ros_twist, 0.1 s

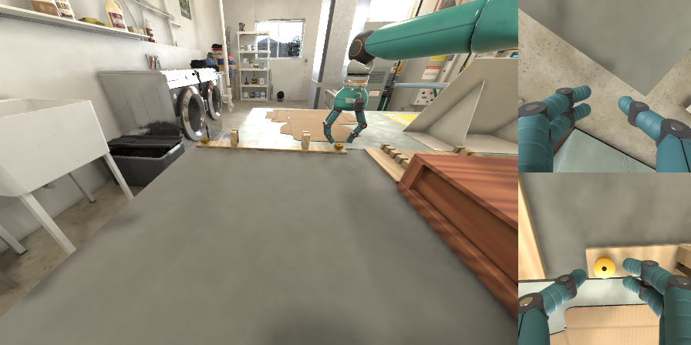R 514 -537 49, 0 0 -100, 59 81 0, 41, tips 0 -30 145, 12 29 146, -12 29 146. L 436 173 111, 0 0 -100, -100 8 0, 31, tips 0 25 146, 12 -23 146, -12 -24 147. Base. Head -30 32. Camera 186 -45 249, 73 -42 -53, -50 -87 0

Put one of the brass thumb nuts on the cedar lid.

right_twist: {linear: {x: -0.003, y: -0.003, z: -0.024}, angular: {x: 0.00, y: 0.00, z: 0.00}}
right_gripper: {position: 0.042}
right_thumb: {thumb_x: 0.000, thumb_y: 0.000, thumb_z: 0.000}
right_index: {index_x: 0.000, index_y: 0.000, index_z: 0.000}
right_middle: {middle_x: 0.000, middle_y: 0.000, middle_z: 0.000}
left_twist: {linear: {x: 0.000, y: 0.000, z: 0.000}, angular: {x: 0.00, y: 0.00, z: 0.00}}
left_gripper: {position: 0.031}
left_thumb: {thumb_x: 0.000, thumb_y: 0.000, thumb_z: 0.000}
left_index: {index_x: 0.000, index_y: 0.000, index_z: 0.000}
left_middle: {middle_x: 0.000, middle_y: 0.000, middle_z: 0.000}
cmd_vel: {linear: {x: 0.000, y: 0.000}, angular: {z: 0.00}}
head: {pan: 0.00, tilt: 0.00}
